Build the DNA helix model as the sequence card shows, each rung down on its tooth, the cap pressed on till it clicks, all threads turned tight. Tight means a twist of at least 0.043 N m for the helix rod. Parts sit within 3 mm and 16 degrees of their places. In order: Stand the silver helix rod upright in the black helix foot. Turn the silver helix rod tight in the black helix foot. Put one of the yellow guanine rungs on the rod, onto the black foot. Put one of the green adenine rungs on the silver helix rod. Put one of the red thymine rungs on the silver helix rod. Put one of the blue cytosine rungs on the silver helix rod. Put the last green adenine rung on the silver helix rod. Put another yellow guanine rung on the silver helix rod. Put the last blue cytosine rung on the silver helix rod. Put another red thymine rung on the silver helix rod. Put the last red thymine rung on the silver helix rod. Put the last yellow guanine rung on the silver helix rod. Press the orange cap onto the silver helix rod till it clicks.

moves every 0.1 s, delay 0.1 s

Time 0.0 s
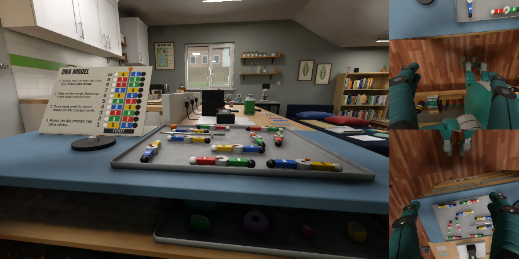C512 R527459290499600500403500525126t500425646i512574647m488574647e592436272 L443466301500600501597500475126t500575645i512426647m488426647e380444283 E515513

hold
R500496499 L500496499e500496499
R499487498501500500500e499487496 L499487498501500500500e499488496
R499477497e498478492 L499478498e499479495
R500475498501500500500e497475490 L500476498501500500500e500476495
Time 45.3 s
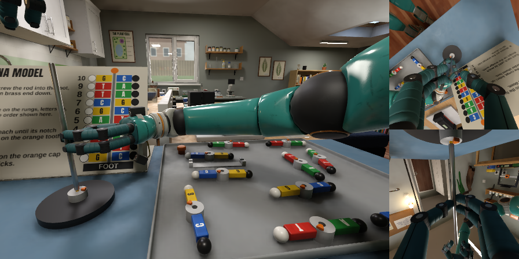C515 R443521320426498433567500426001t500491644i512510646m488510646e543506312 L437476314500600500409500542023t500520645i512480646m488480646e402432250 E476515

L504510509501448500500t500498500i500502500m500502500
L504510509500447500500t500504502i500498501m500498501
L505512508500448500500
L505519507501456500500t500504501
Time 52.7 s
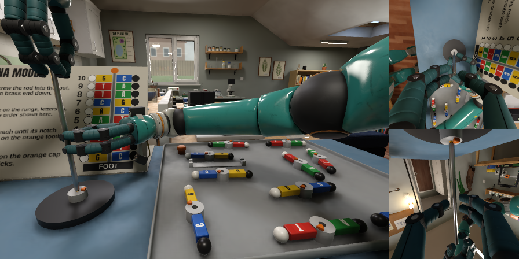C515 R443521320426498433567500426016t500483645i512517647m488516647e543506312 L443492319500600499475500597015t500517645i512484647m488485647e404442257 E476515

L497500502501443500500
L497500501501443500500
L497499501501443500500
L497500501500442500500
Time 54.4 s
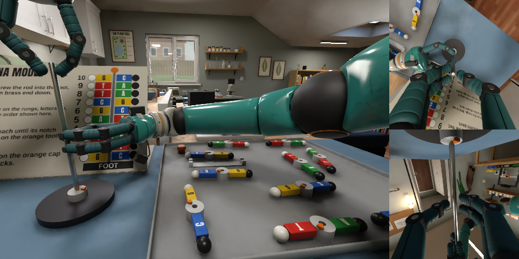C515 R443520320426498433567500426016t500483645i512517647m488516647e543506313 L441491320500600500418500443007t500513645i512488647m488489647e406434254 E476515

L500500500500503500500t500496500i500501500m500505500
L500500500500505500500t500496500m500505500
L500500500500513500500t500499500i500502499m500501500
L501500501500523500500t500492496i500510496m500506497
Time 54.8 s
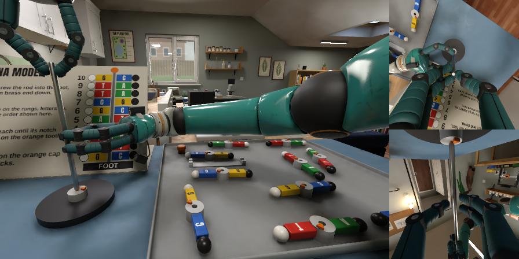C515 R443520320426498433567500426016t500483645i512517647m488516647e543506313 L441491320500600500414500449000t500509646i512489647m488494647e406434254 E476515

L502501501499538500500t500484491i500518492m500512493
L503501501499550500500t500477486i500522489m500517490
L504500501499556499500t500479487m500514492
L504500501500558499500
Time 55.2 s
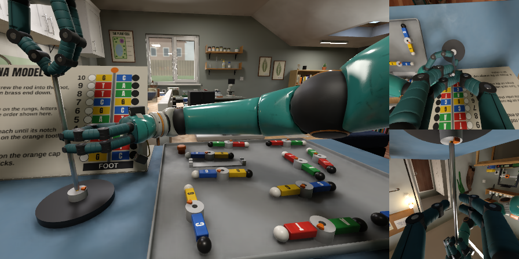C515 R443520320426498433567500426016t500483645i512517647m488516647e543506313 L442492320500600500400500508000t500507644i512491646m488501643e406437255 E476515

L504500499500558500500t500480488m500510494
L505499498500557500500
L505499498500557500500
L504500497500558500500e499503500
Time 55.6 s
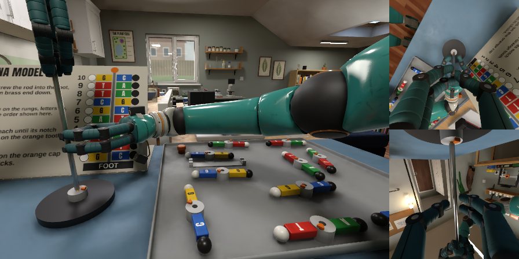C515 R443520320426498433567500426016t500483645i512517647m488516647e543506313 L443492320500600500440500580000t500506644i512491646m488501643e405440256 E476515

L503500496500558500500
L502500496499558500500
L500500497499557500500
L500500496499557499500
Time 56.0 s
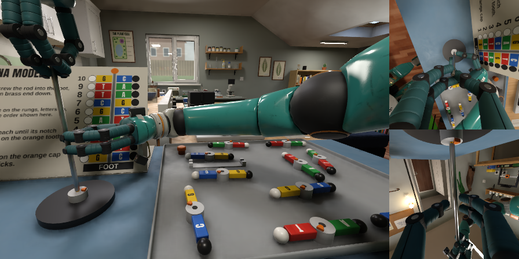C515 R443521320426498433567500426016t500483645i512517647m488516647e543506312 L444492319500600500522500598000t500506644i512491646m488501643e404443257 E476515

L499500496500557499500
L499500496500558500500
L498500497500558500500
L498500497499558500500
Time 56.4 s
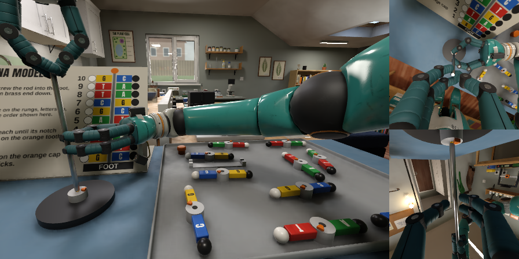C515 R443521320426498433567500426016t500483645i512517647m488516647e543506312 L443492317500600500588500548000t500506644i512491646m488501643e403446256 E476515

L497500498499558500500
L497500498499558500500
L497500499499557499500
L497500500499557499500e498502499
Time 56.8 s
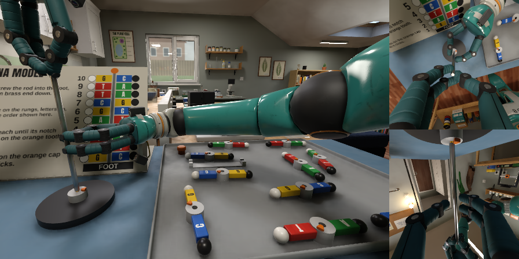C515 R443521320426498433567500426016t500483645i512517647m488516647e543506312 L442492317500600500594500465000t500506644i512491646m488501643e401448257 E476515

L497500501500558500500
L497499501500558500500
L497499502499558500500
L498500503499556500500
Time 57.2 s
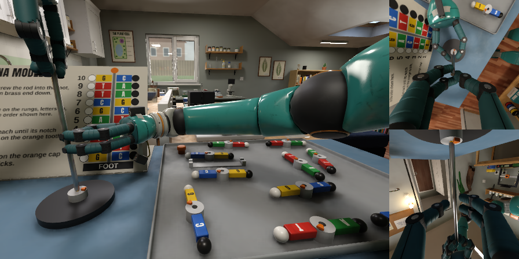C515 R443521320426498433567500426016t500483645i512517647m488516647e543506312 L441492318500600500535500406000t500506644i512491646m488501643e401450257 E476515

L499500502500547500500
L499499502500536500500
L500499501500520500500
hold
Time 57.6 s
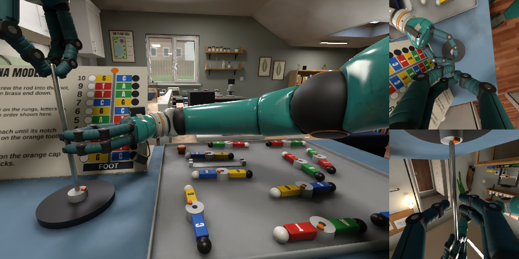C515 R443521320426498433567500426016t500483645i512517647m488516647e543506312 L440492319500600500473500404000t500506644i512491646m488501643e402451258 E476515

hold
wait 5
Lt500490495i500511495m500505497
L500499500500499500500t500499500i500501500m500501500
L500499500500498500500t500501500i500499500m500499500
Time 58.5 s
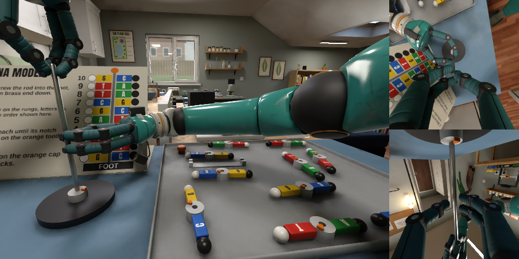C515 R443521320426498433567500426016t500483645i512517647m488516647e543506312 L440492319500600500471500404000t500506644i512491646m488501643e402451258 E476515

L500499500500495500500t500502500i500497500m500497500
L500500499500487500500t500503499i500497499m500496499
L500500499500476500500t500505500i500495499m500491501
L500500498500461500500t500506501i500495500m500489503
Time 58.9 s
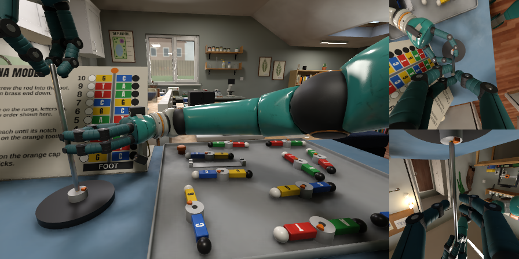C515 R443521320426498433567500426016t500483645i512517647m488516647e543506312 L440492318500600500481500402000t500509644i512488647m488499643e401451258 E476515

L501500497500449500500i500497500m500490503
L502500496500444500500t500503501m500493502
L503500497500442500500m500495501e500492498
L503500498500442500500t500502500m500497501
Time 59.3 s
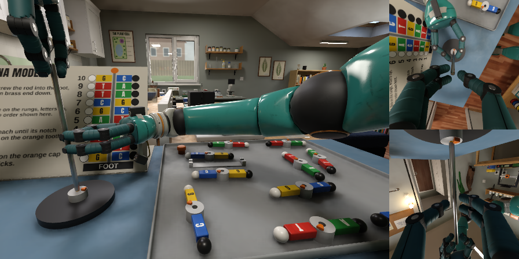C515 R443521320426498433567500426016t500483645i512517647m488516647e543506312 L441492317500600500548500412012t500515645i512484646m488488646e401450257 E476515

L503500499500442500500t500501500
L503500499500443500500
L503500500500443501500
L503500501500442501500
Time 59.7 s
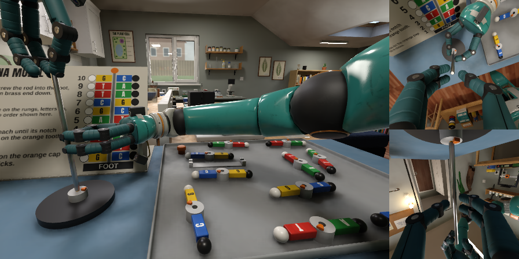C515 R443521320426498433567500426016t500483645i512517647m488516647e543506312 L442492317500600500598500478015t500516645i512484646m488485646e401447256 E476515

L504500502501442500500
L503500502501443500500
L502500502500442500500
L501500503500442500500e504492500
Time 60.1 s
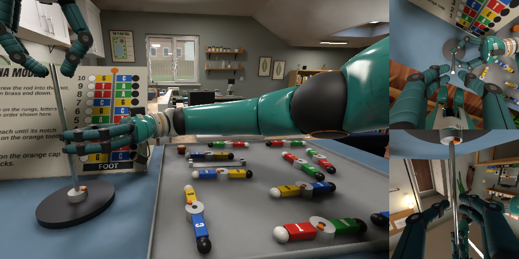C515 R443521320426498433567500426016t500483645i512517647m488516647e543506312 L443492317500600500580500560015t500516645i512484646m488485646e402445257 E476515

L501500504500443500500
L500499504501443501500
L500500503501443500500
L498500503500443500500
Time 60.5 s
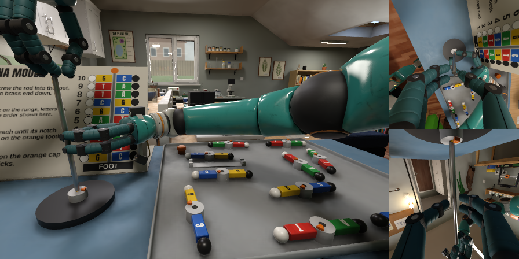C515 R443521320426498433567500426016t500483645i512517647m488516647e543506312 L444492319500600500507500600015t500516645i512484646m488485646e404443257 E476515

L497500503500443500500
L498500502500442500500
L497500502501442500500
L496500501501442501500e502490497
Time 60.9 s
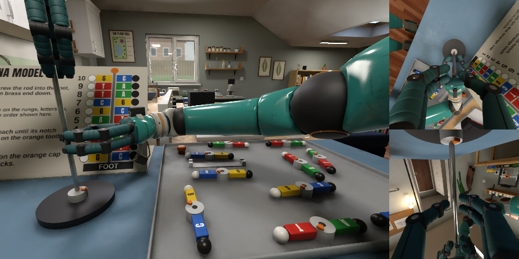C515 R443521320426498433567500426016t500483645i512517647m488516647e543506312 L443492320501600500430501571015t500516645i512484646m488485646e405440257 E476515

L496499500500442500500e502489497
L497499500500443500500
L497501499500444500500
L497499499501453500500
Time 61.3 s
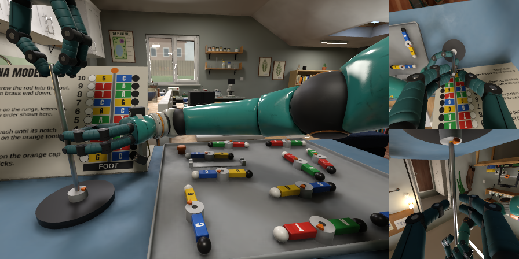C515 R443521319426498433567500426016t500483645i512517647m488516647e543506313 L442492320500600500400500494015t500516645i512484646m488485646e406437255 E476515

L498500498500464500500
L499500499500480500500
hold
hold
